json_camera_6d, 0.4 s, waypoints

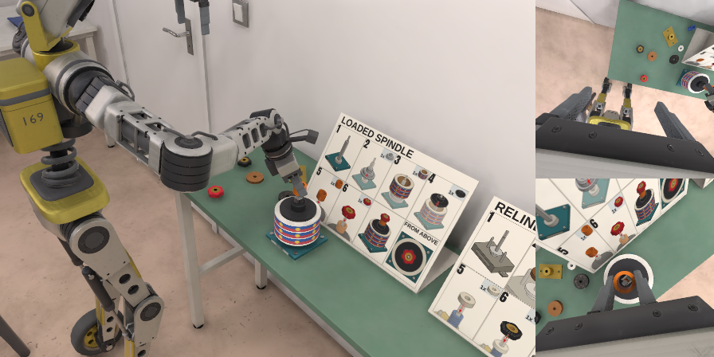R 80 21 1204, 41 69 60, 20 57 -80, 33. L -203 -419 1307, 0 81 58, 63 45 -63, 110. Base. Camera 893, 0 -81 -58
{"right": {"position": [0.080, 0.021, 1.204], "rotation": [0.889, -0.446, -0.098, 0.199, 0.571, -0.796], "gripper": 0.033}, "left": {"position": [-0.203, -0.419, 1.307], "rotation": [0.775, -0.366, 0.515, 0.632, 0.453, -0.629], "gripper": 0.110}, "base": [0.000, 0.000, 0.000]}

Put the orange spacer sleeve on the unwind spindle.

{"right": {"position": [0.080, 0.044, 1.221], "rotation": [0.889, -0.447, -0.098, 0.200, 0.572, -0.796], "gripper": 0.023}, "left": {"position": [-0.203, -0.418, 1.307], "rotation": [0.775, -0.366, 0.515, 0.632, 0.453, -0.629], "gripper": 0.110}, "base": [0.000, 0.000, 0.000]}
